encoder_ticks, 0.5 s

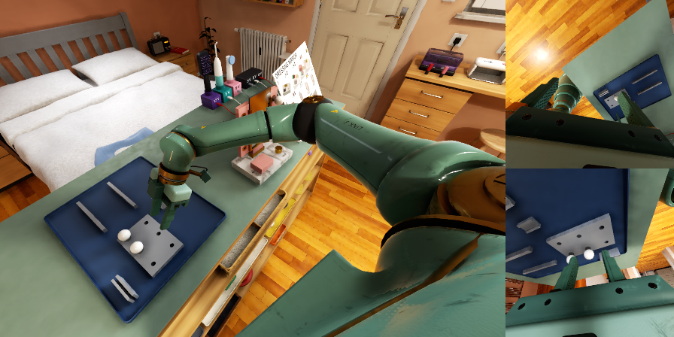R joints 79 27 -93 86 -96 63 114, 475 -12 101, -9 55 -83, -99 -15 1, 44. L joints 130 72 -96 112 -127 144 -134, 371 369 393, 1 1 -100, 87 -50 0, 110. Torso joints 381. Base. Head -36 47. Camera 116 -47 578, 55 -40 -73, -59 -81 0
2943,2354,990,3023,959,2768,3350,44,3523,2866,957,3317,607,3684,526,110,381,0,0,2048,1639,2583

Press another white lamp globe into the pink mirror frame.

2907,2238,985,2926,935,2728,3383,44,3523,2866,958,3317,608,3684,526,110,381,0,0,2048,1640,2583
